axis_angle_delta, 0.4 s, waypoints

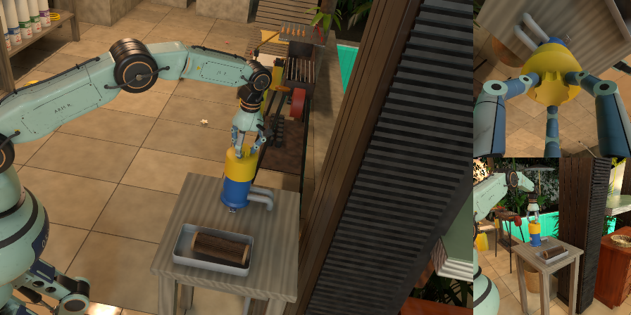R 622 193 208, 0 0 -100, -100 2 0, 44, tips 0 -30 147, 26 14 148, -25 15 148. Camera 344 -848 953, 20 79 -59, 98 -15 12

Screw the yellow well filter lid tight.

position: 0.0 0.0 -0.1; rotation: 0.00 0.00 -1.00 49.0; gripper: 2.8; thumb: 0.0 2.7 -1.3; index: -3.2 -1.6 -2.0; middle: 3.2 -2.0 -2.1
